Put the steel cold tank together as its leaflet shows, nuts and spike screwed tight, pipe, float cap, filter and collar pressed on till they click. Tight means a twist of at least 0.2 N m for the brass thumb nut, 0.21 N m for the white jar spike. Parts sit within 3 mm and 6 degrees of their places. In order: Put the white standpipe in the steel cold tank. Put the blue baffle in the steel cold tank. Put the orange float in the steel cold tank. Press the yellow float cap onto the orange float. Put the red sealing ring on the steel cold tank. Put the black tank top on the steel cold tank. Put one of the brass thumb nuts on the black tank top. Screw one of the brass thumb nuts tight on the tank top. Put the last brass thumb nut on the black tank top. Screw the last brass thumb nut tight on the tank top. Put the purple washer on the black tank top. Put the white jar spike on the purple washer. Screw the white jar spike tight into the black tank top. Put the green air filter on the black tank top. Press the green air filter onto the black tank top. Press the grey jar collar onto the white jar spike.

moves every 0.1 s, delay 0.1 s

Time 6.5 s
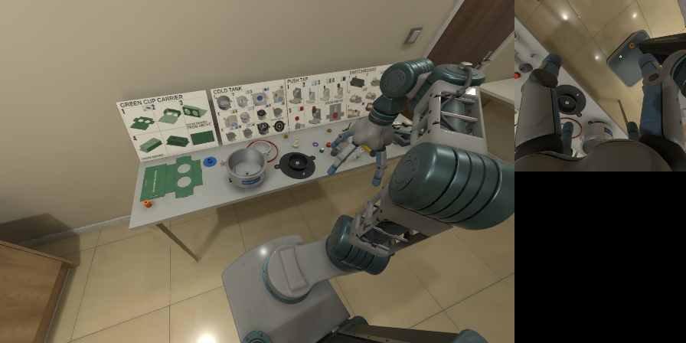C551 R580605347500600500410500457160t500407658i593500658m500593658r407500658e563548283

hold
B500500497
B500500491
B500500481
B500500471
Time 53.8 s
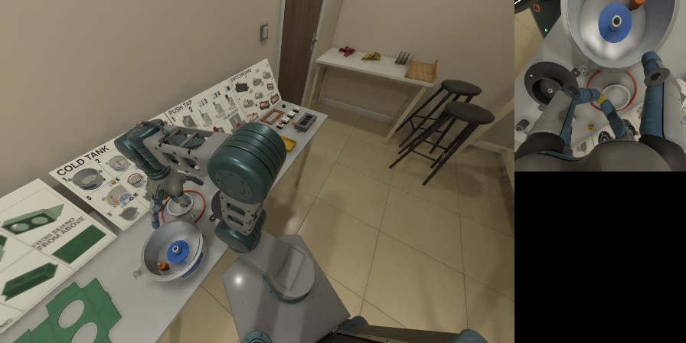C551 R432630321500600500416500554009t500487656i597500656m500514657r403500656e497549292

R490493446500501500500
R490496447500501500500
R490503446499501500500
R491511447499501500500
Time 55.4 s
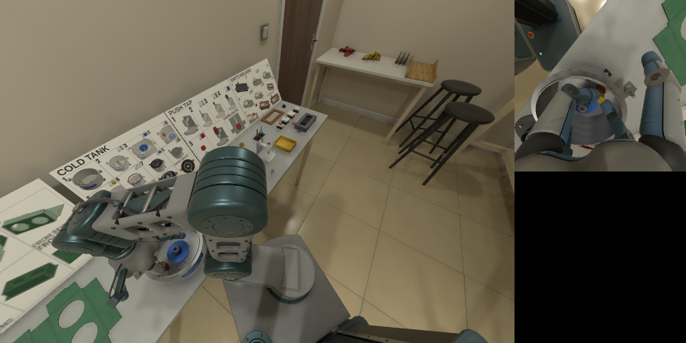C551 R424642278500600500417500556008t500487656i597500656m500514657r403500656e491549280

R500508501
R500507500
hold
hold
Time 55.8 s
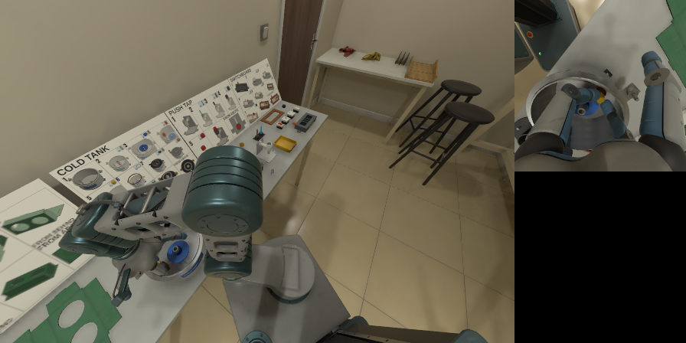C551 R424645279500600500417500556008t500487656i597500656m500514657r403500656e490549280

hold
Rt500506497m500489495
Rt500499500m500499500
Rt500498500m500502500
Rt500496500m500504500
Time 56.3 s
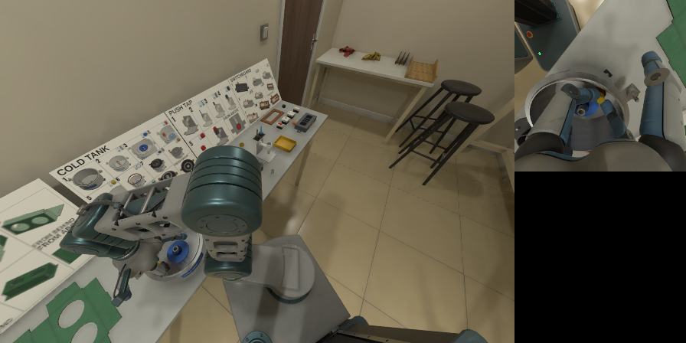C551 R424645278500600500417500556010t500486657i597500656m500515657r403500656e489549280

Rm500504499
hold
Rt500498500i510500495m500502500r490500495
Rt500498501i515500491m500502501r485500491
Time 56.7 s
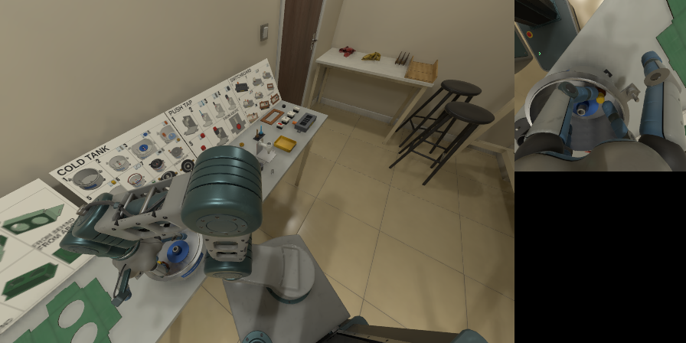C551 R424645279500600500417500556017t500482657i597500656m500519657r403500656e489549280

R500498500t500498501i517500489r485500491
R500493500i514500490r486500490
R500489500t500499500i510500493m500501500r487500491
R500489500r490500492
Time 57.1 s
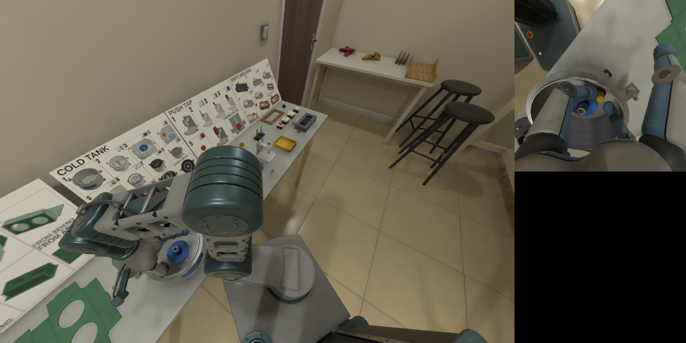C551 R424644278500600500417500556021t500480658i614500646m500520657r387500647e490549280

R501493500i505500496r493500494
R500497500i505500496
Rr498500498
hold
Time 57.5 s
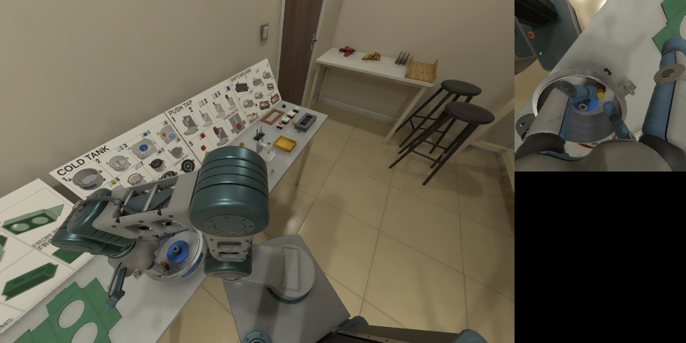C551 R424641278500600500417500556022t500479657i621500640m500521657r377500639e492549280

hold
Rt500505500m500495500
hold
Rt500505500
Rt500505500m500495500
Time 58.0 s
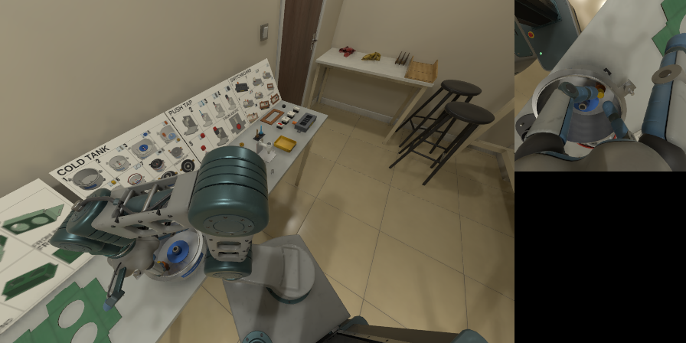C551 R424641278500600500417500556016t500483658i624500638m500518657r376500638e491549280

Rt500505500m500495500
Rt500505500m500495500
Rt500505500m500495500
Rt500505500m500495500
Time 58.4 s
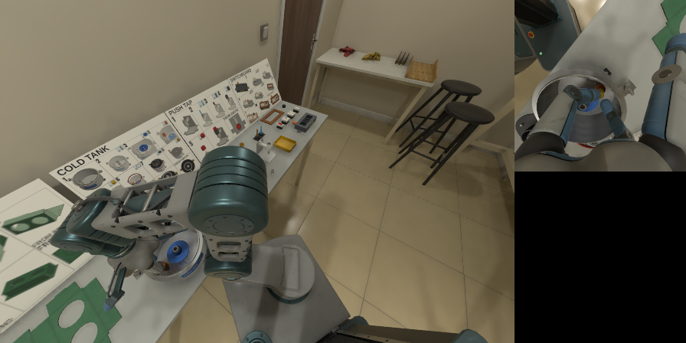C551 R424641278500600500417500556005t500488658i624500638m500513657r376500638e491549280

Rt500505500m500495500
Rt500502499m500498499
R500502500t500507496i498500501m500490494r501500501
R500505500t500513493i495500504m500481489r505500504
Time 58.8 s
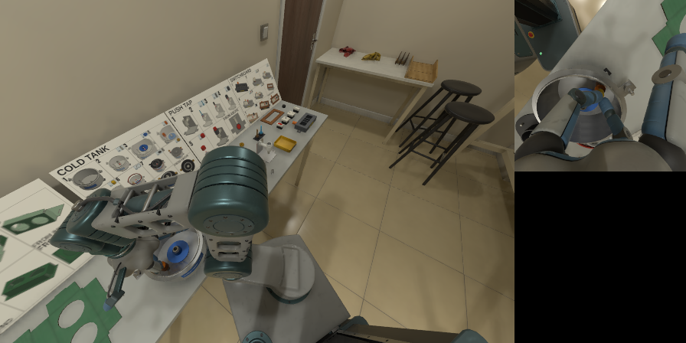C551 R424641278500600500417500556000t500493658i624500638m500509658r376500638e491549280

R500508500t500516491i493500506m500476485r507500506
R500508500t500515491i493500505r507500506
R500508501t500511494i493500505m500483490r507500505
Rt500507496i493500505m500489494r507500505
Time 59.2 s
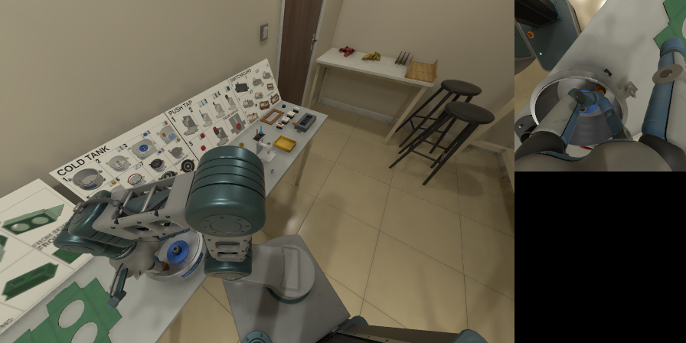C551 R424642278500600500417500556000t500494657i618500643m500508657r382500643e490549280

Rt500505498m500492496r504500503
Rr503500502
Ri500500501r501500500
R499506501i502500499r499500499
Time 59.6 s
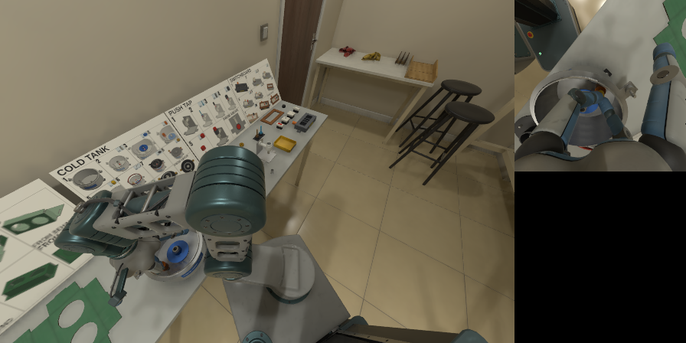C551 R424642278500600500417500556000t500494657i611500648m500508657r388500648e490549280

R499500501i503500498r497500498
R499492500i504500497r496500498
R500483500i506500495r497500498
R501478499t500506497m500490495
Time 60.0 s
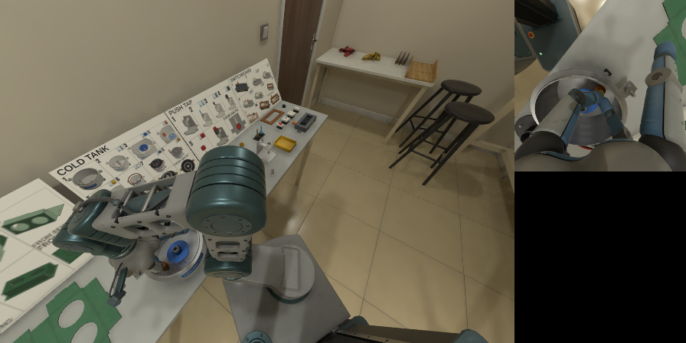C551 R424642278500600500417500556000t500494658i614500647m500508658r387500647e491549280

R501481500t500507496i503500497m500489494r498500498
R500486500i501500499m500488494r497500498
R501492500t500508495i499500501m500487493r498500498
Rt500509495i495500504m500486492r499500499
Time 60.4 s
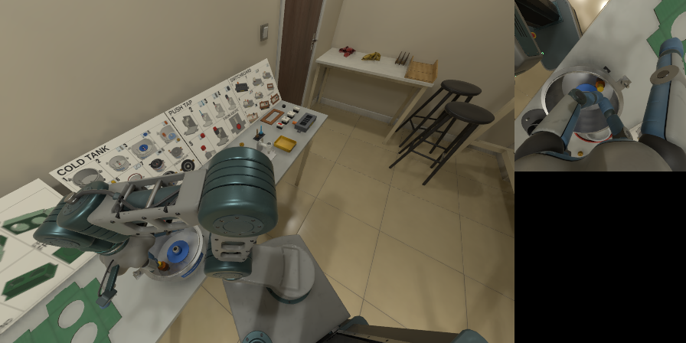C551 R424633278500600500417500556000t500494657i619500643m500508658r383500644e494549280

Rt500510494m500485491
Ri498500502m500483490r504500503
Rt500511493i499500501m500482489r505500504
Rt500505497m500489493r504500503
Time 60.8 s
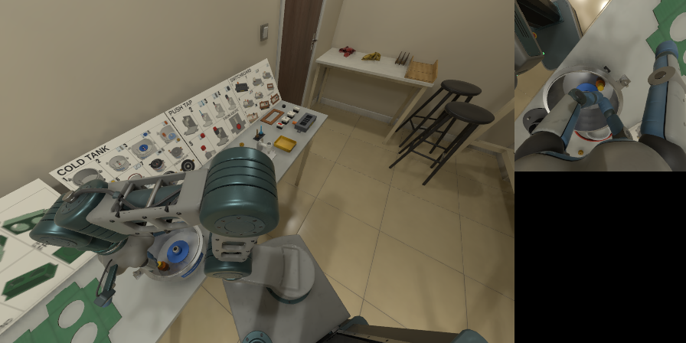C551 R424633278500600500417500556000t500494657i615500646m500508658r382500644e494549280

Rt500475507i501500498m500520506r500500499
Rt500431506i504500495m500565505r495500495
Rt500401491i506500494m500600492r493500493
Rt500412478i506500494m500590482r493500494
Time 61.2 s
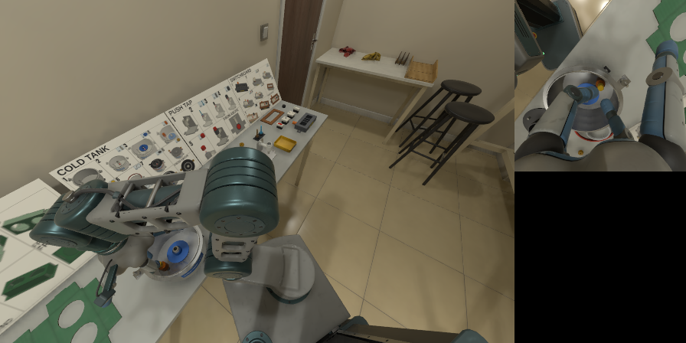C551 R424633278500600500417500556036t500469664i616500645m500525663r385500645e494549280

Rt500450478i504500496m500557479
Rt500480487m500527484
Rt500491493m500515489
hold
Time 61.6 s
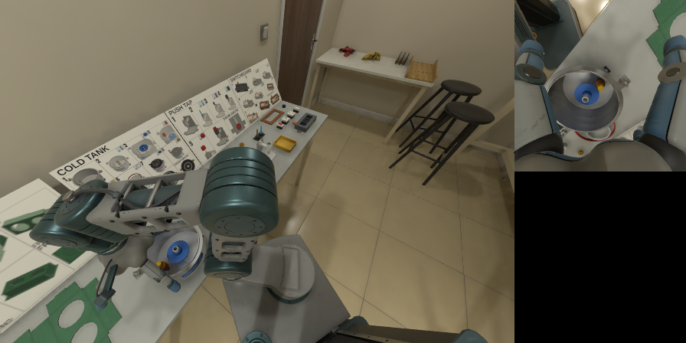C551 R424633278500600500417500556160t500383643i621500639m500613646r379500640e494549280

R500500507t500510506i487500509m500491505r513500509
R499499519500499500500m500489507
R498498535500496500500i488500508m500489507
R496498547500492500500t500497497i500500499m500501499r499500498
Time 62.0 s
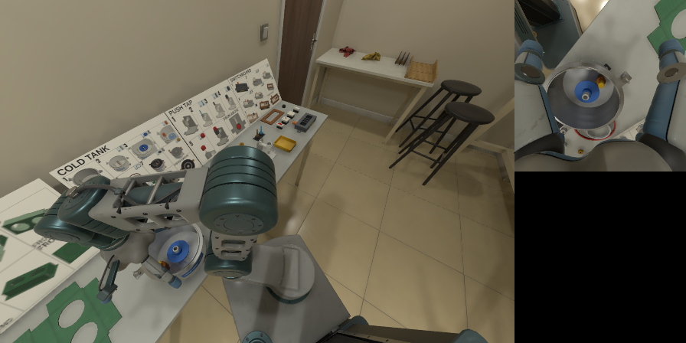C551 R424633282500600500417500556160t500388646i614500645m500613646r386500645e494549281

R496498553500489500500t500502501i497500501m500497501r503500501
R496497555500488500500i498500501m500498501
R496496555501488500500
R495497555501488501500
